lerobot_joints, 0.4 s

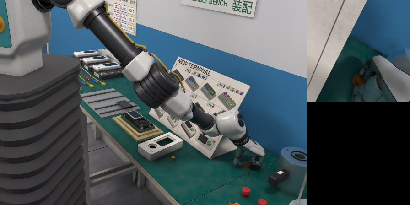R joints -13 49 51 26 -25 56, 223 -731 -7, 0 0 -100, 49 -87 0, 18, tips 17 22 107, 17 67 108, 6 44 74, -10 40 66, -22 40 59. Torso joints 458. Base. Camera -730 -611 625, 89 22 -41, 26 -96 5
{"j1.pos": -13.1, "j2.pos": 48.8, "j3.pos": 51.3, "j4.pos": 25.9, "j5.pos": -25.3, "j6.pos": 55.8, "grip.pos": 19, "thumb_x.pos": 16.7, "thumb_y.pos": 22.2, "thumb_z.pos": 106.5, "index_x.pos": 17.1, "index_y.pos": 67.4, "index_z.pos": 108.0, "middle_x.pos": 6.0, "middle_y.pos": 43.7, "middle_z.pos": 74.0, "ring_x.pos": -9.8, "ring_y.pos": 40.4, "ring_z.pos": 65.9, "little_x.pos": -21.5, "little_y.pos": 39.5, "little_z.pos": 59.3, "t1.pos": 457.8, "forward.pos": 0.0, "left.pos": 0.0, "turn_left.pos": 0.0}

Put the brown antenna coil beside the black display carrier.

{"j1.pos": -16.4, "j2.pos": 50.7, "j3.pos": 55.1, "j4.pos": 25.8, "j5.pos": -26.4, "j6.pos": 59.3, "grip.pos": 2, "thumb_x.pos": 16.7, "thumb_y.pos": 28.3, "thumb_z.pos": 104.4, "index_x.pos": 18.1, "index_y.pos": 62.6, "index_z.pos": 104.9, "middle_x.pos": 6.0, "middle_y.pos": 43.7, "middle_z.pos": 69.8, "ring_x.pos": -9.8, "ring_y.pos": 40.4, "ring_z.pos": 61.8, "little_x.pos": -20.5, "little_y.pos": 39.5, "little_z.pos": 56.3, "t1.pos": 457.8, "forward.pos": 0.0, "left.pos": -0.2, "turn_left.pos": 0.0}
